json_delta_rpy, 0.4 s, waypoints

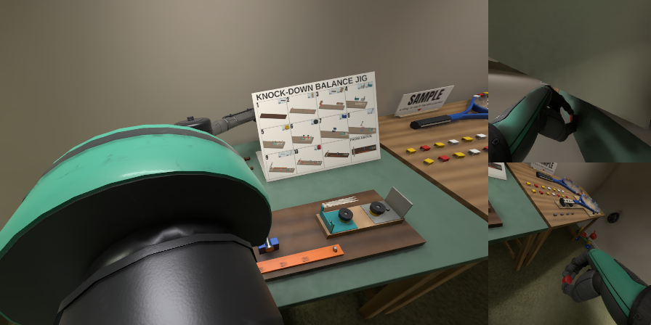R 435 -158 153, 0 0 -100, 98 18 0, 10, tips 14 33 124, 24 57 126, 6 59 125, -10 41 61, -21 40 55. L 551 641 17, 52 29 -80, -67 72 -17, 4, tips 15 -33 123, 16 -59 125, 7 -45 63, -10 -42 56, -22 -42 51. Base. Head 66 36. Camera 94 80 449, 25 74 -63, 91 -41 -12

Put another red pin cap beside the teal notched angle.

{"right": {"position": {"x": 0.1, "y": 0.2, "z": 0.3}, "grip": 0.00, "thumb": {"thumb_x": -0.2, "thumb_y": 3.9, "thumb_z": -0.9}, "index": {"index_x": -0.1, "index_y": -1.7, "index_z": -0.4}, "middle": {"middle_x": 0.0, "middle_y": -1.2, "middle_z": -0.2}, "ring": {"ring_x": 0.0, "ring_y": -0.1, "ring_z": 0.0}, "little": {"little_x": 0.3, "little_y": 0.0, "little_z": 0.1}}, "left": {"position": {"x": -3.6, "y": 0.3, "z": 11.9}, "rotation": {"roll": -0.5, "pitch": 0.2, "yaw": 0.0}, "grip": 0.00, "thumb": {"thumb_x": 1.2, "thumb_y": -3.0, "thumb_z": -1.0}, "index": {"index_x": -0.1, "index_y": 3.0, "index_z": -1.0}, "middle": {"middle_x": 0.0, "middle_y": 0.0, "middle_z": 1.0}, "ring": {"ring_x": 0.0, "ring_y": -0.1, "ring_z": 1.0}, "little": {"little_x": 0.0, "little_y": 1.0, "little_z": 1.0}}, "base": {"forward": 0.1, "left": 0.0, "turn_left": 0.0}}
